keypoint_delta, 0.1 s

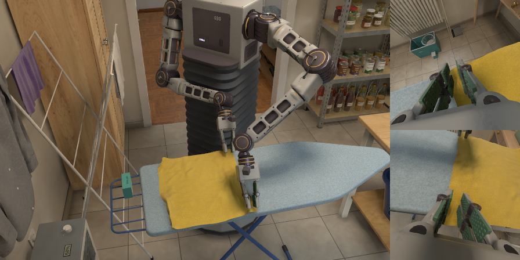R 121 1006 1217, 7 71 -70, -100 0 -10, 21. L 182 1006 890, 9 74 -67, -99 0 -14, 18. Camera 1917, -2 59 81, 100 3 0

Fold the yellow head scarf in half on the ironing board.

R499503499494500500505500501 L499503499507501501495501500
